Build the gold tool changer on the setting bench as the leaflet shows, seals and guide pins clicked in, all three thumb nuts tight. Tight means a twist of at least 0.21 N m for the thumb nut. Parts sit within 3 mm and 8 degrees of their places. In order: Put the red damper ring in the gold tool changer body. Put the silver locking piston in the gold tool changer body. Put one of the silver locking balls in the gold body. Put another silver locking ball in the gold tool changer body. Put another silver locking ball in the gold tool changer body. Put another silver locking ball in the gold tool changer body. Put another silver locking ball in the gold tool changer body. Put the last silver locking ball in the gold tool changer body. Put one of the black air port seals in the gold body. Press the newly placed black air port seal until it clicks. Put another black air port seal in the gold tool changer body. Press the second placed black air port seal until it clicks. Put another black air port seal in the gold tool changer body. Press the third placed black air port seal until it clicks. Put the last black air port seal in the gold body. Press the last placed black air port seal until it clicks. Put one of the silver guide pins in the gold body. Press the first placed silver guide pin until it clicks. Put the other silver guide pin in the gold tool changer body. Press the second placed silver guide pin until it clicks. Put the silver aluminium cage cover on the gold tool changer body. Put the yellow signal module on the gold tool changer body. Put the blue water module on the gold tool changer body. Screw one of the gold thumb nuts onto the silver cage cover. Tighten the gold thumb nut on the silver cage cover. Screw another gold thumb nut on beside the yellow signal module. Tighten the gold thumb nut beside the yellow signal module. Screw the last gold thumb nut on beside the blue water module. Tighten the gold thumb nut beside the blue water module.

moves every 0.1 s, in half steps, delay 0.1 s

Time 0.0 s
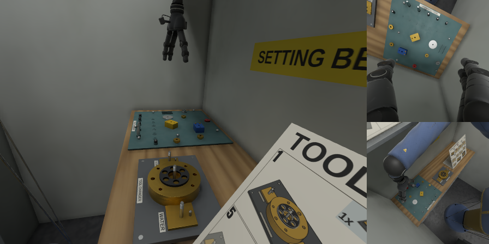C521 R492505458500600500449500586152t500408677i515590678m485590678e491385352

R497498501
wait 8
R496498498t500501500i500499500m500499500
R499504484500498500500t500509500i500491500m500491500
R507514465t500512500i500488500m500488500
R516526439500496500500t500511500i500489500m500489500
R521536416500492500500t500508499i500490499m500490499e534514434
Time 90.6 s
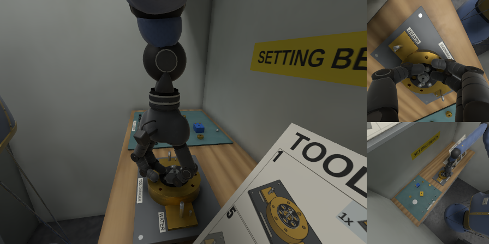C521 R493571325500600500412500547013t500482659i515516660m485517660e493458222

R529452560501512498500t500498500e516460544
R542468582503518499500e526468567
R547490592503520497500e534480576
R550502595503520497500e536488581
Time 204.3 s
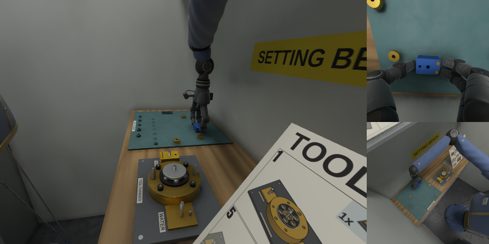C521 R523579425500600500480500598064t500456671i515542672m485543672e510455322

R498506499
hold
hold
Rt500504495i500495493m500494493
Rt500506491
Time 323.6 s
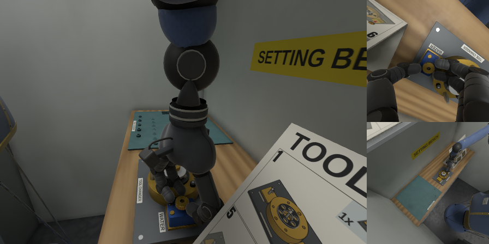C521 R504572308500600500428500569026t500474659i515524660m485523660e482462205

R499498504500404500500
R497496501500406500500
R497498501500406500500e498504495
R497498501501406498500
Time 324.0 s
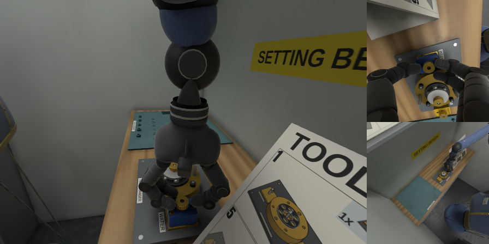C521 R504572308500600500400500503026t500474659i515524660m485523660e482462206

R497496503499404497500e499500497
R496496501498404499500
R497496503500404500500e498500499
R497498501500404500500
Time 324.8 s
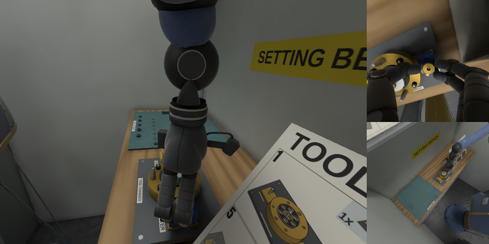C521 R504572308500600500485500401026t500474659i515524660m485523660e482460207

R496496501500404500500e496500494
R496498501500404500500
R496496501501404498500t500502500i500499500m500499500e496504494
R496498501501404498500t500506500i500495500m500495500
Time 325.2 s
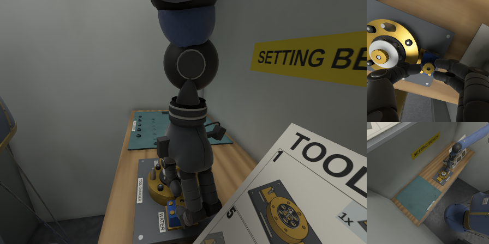C521 R504572308500600500555500416026t500474659i515524660m485523660e482459207

R496498499500404500500t500506500e496502494
R498498499500420500500i500495500m500495500
R499496502500458500500t500498500i500495500m500495500
R498496499500488500500i500495500m500500499
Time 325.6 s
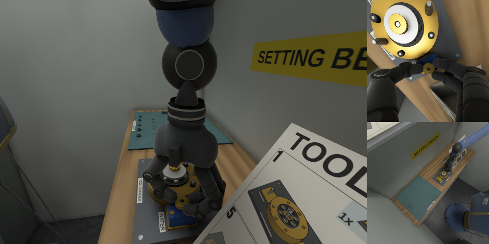C521 R503572308500600500595500470018t500479659i515519660m485519660e482459206

Rt500500499i500500499m500499499
Rt500503498i500500499m500499499
R497498503498516499500t500505498i500499499m500497499
R497498503498552499500i500498499
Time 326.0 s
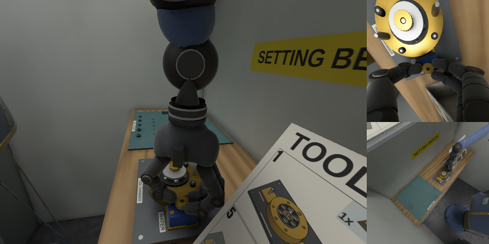C521 R503572308500600500597500475018t500477659i515518660m485518660e482459206

R497496501500584500500t500503499e498506495
R497498501502596501500m500496498
R497498501500596500500t500503499i500497499e498508493
R499498502500594500500t500504499m500495498
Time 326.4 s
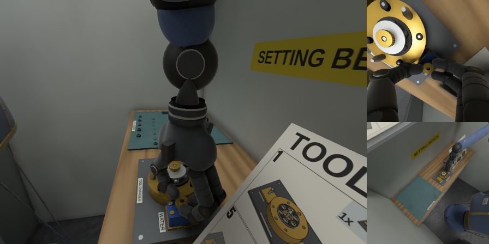C521 R503572308500600500570500429017t500479658i515518660m485519660e482460206

R499498504500594500500e499508496
R499498502501596498500i500496499m500494498
R499498502500596500500i500496498e499506497
R499498502500596500500
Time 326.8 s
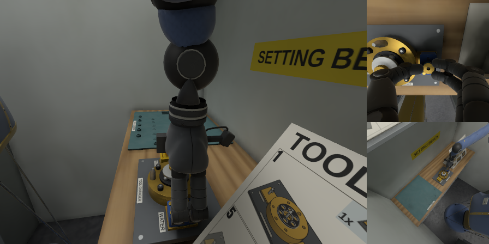C521 R504572308500600500505500400017t500479658i515518660m485519660e482460206

R499498502500596500500e498506495
R499498502500594500500
R499498502501596498500
R499498502501596498500e498508495
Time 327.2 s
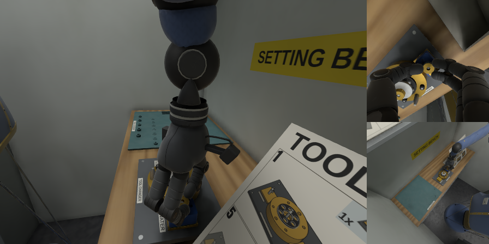C521 R504572308500600500437500422017t500479658i515518660m485519660e482461206

R499498502500596500500
R499498502500594500500e499506497
R499498502500594500500
R499498502500596500500e498510493
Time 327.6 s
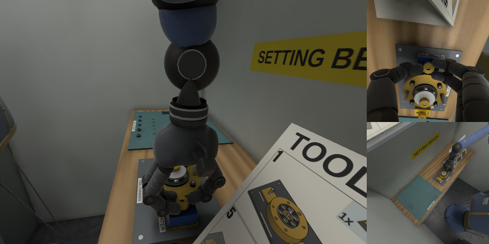C521 R504572308500600500401500483017t500479658i515518660m485519660e482461206

R499498502500596500500
R499498502500596500500e498506495
R499498502500596500500
R499498502500596500500e498506495
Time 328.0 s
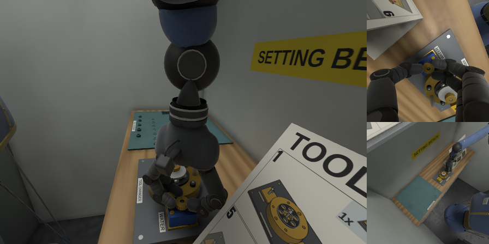C521 R504572308500600500415500553017t500479658i515518660m485518660e482462206

R499496502500594500500
R499496502498596499500
R497498501498596499500e499506496
R497498501501594498500
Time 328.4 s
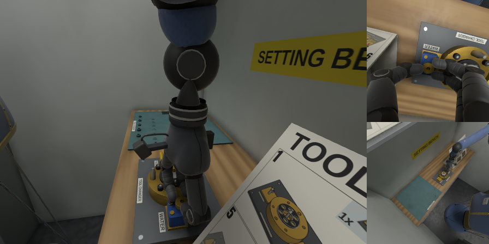C521 R504572308500600500473500596016t500479659i515518660m485518660e483463205

R497498501501596498500e496506494
R497498501500596500500
R497498501500594500500m500494496e499508496
R497496501500594500500
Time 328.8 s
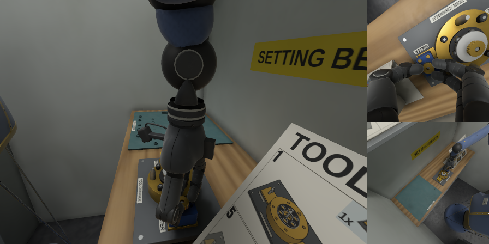C521 R503572308501600500543500590016t500479659i515517660m485518660e482463205

R497496501500596500500t500502499i500498499m500497498e498504495
R497498501502596501500t500501500i500499500m500499500
R497496501500586500500t500499500i500501500m500501500e498504495
R497496501500550500500t500497500i500503500m500503500
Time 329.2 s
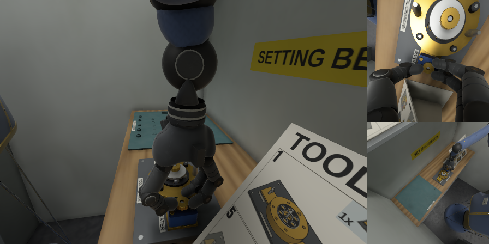C521 R503572308500600500592500538017t500478659i515517660m485518660e483464205

R497498501500516500500t500496500i500504500m500505500
Ri500504500
Rt500499500i500504500m500503500
R497496501501490498500
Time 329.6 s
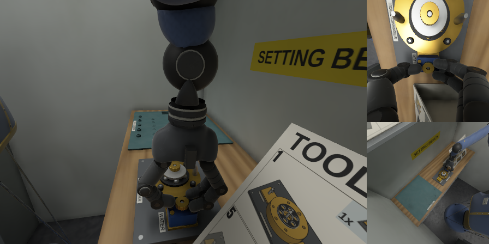C521 R503572308500600500599500517024t500475659i515521660m485522660e483464205

R497496501501456498500
R497498501500422500500e498506495
R498498499498406499500
R498496499498404499500e498502495
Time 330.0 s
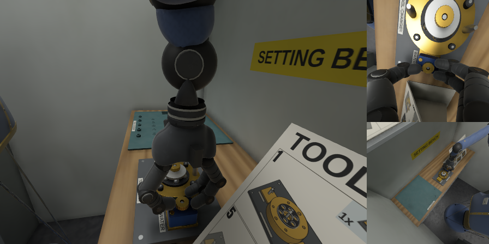C521 R503572308500600500589500547026t500475659i515524660m485523660e482464205

R497496501500404500500
R497496501500406500500e497500497
R498498499500406500500
R500498500500404500500e497500497
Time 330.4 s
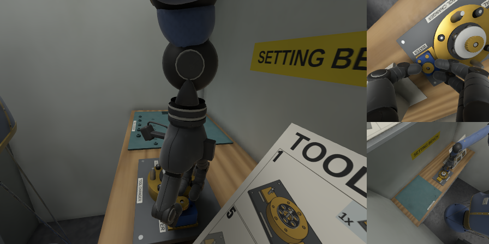C521 R503572308500600500535500594026t500475659i515524660m485523660e482463205

R499498502500404500500
R499496502498404499500
R497498501498406499500e499500497
R499496502501404498500
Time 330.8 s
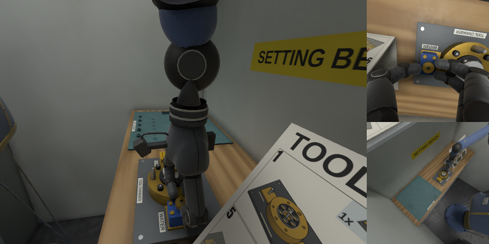C521 R504572308500600500464500593026t500475659i515524660m485523660e483463206

R499496502501404498500e496502494
R497498501500406500500
R497498503500404500500e498498499
R497498501498404499500
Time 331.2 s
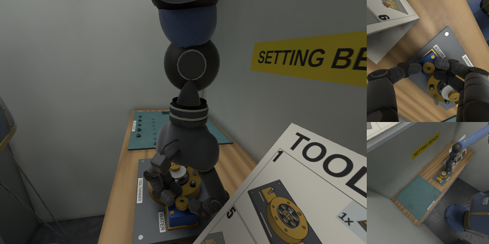C521 R504572308500600500411500545026t500475659i515524660m485523660e482462206

R497496501498404499500
R497496503500406500500e498504495
R497496501500404500500
R497496501500404500500e497500497
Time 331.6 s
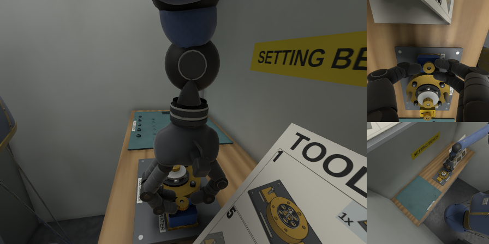C521 R504572308500600500403500475026t500475659i515524660m485523660e483461206

R497498503500406500500
R495498502501406498500e496502494
R496496501501404498500
R496496501500404500500
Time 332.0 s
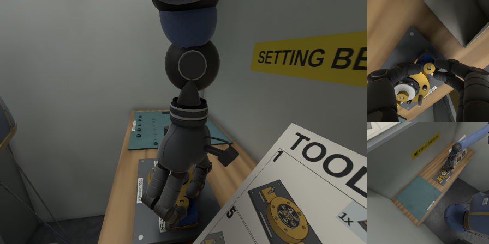C521 R504572308500600500444500417026t500475659i515524660m485523660e482460207

R496498501500404500500e497502497
R497498501500404500500
R497496503500404500500e499500497
R496498501500406500500
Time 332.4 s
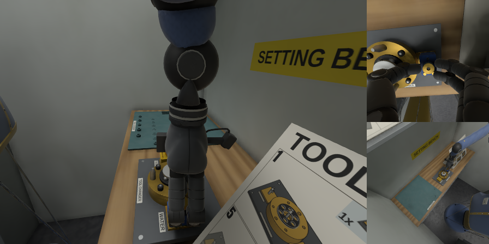C521 R504572308500600500515500401026t500475659i515524660m485523660e482460207

R496496501501404498500e495502496
R496498499501404498500t500507500i500495500m500495500
R496496499500406500500
R496496501498410499500i500495500m500495500e499500497
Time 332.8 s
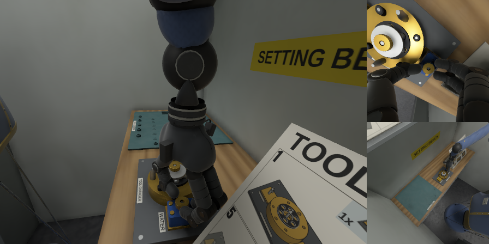C521 R503572308500600500577500436024t500476659i515523660m485523660e482459206

R497498501498442499500t500499499i500495500m500495500
R500498500500478500500i500495500m500499500
Ri500498499
Rt500502499m500499499
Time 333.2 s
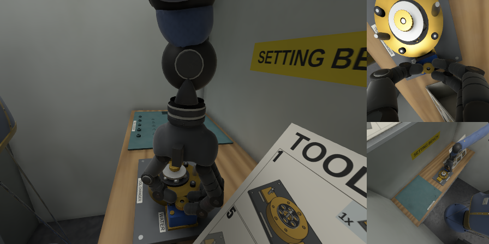C521 R503572308500600500597500475018t500478659i515517661m485518661e482459207

R496498501500504500500t500505498m500497498
R497496503500536500500i500499499
R497496503500574500500t500504499i500498499e499504497
R497496501500592500500m500496498
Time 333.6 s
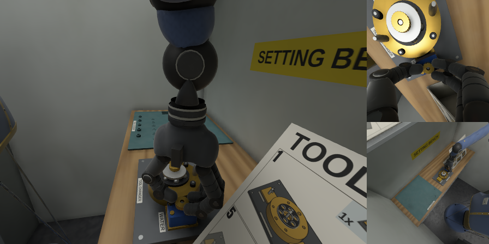C521 R503572308500600500593500464017t500479658i515517660m485518660e482459206

R497496501500598500500t500504499i500497499m500495498e499506497
R499498502500596500500i500496498
R499498502500594500500t500504498e499508496
R499498502500596500500m500494497
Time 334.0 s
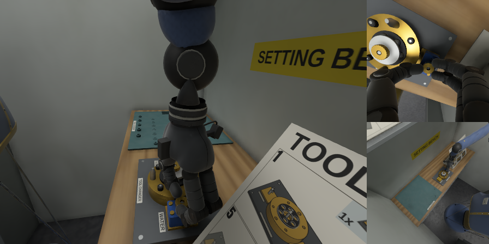C521 R504572308500600500548500412016t500479658i515517660m485519661e482460207

R499498502500596500500e499506497
R499498502500596500500
R499498502501596498500
R499498502501594498500e498508495
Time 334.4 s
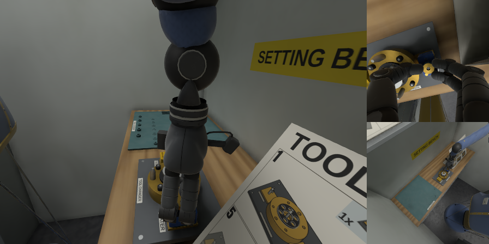C521 R504572308500600500476500403016t500479658i515518660m485519660e482460206

R499498502500596500500
R499496502500596500500
R499496502500596500500e498508495
R499498502500596500500
